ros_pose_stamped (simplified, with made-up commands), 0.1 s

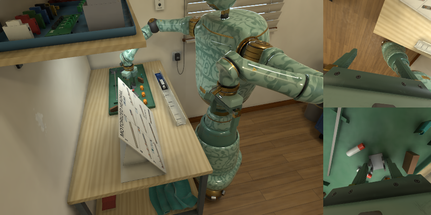R 485 -383 25, 0 0 -100, -82 -57 0, 54. L 310 384 247, 0 1 -100, 0 -100 -1, 110. Base. Camera 691 818 735, -26 -75 -61, -93 37 -6
right_pose: {position: {x: 0.4846, y: -0.3830, z: 0.0247}, orientation: {x: -0.886, y: 0.464, z: 0.001, w: 0.000}}
right_gripper: {position: 0.0538}
left_pose: {position: {x: 0.3104, y: 0.3845, z: 0.2473}, orientation: {x: -1.000, y: 0.000, z: 0.000, w: 0.004}}
left_gripper: {position: 0.1100}
base: {forward: 0.0000, left: 0.0000, turn_left: 0.000}

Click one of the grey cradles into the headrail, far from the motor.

right_pose: {position: {x: 0.4837, y: -0.3823, z: 0.0253}, orientation: {x: -0.886, y: 0.464, z: 0.000, w: 0.000}}
right_gripper: {position: 0.0138}
base: {forward: 0.0000, left: -0.0002, turn_left: 0.000}
